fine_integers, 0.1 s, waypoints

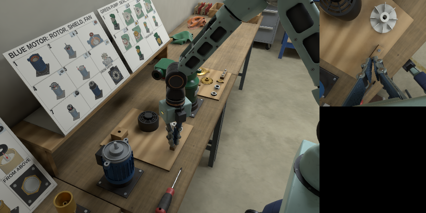R 484 -60 45, 1 0 -100, -53 -85 0, 7. Camera 167 527 719, 43 -67 -61, -84 -54 -1
48409,-5955,4531,30188,-8621,105,728

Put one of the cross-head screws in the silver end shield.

49473,-4269,9119,29735,-10255,27,0
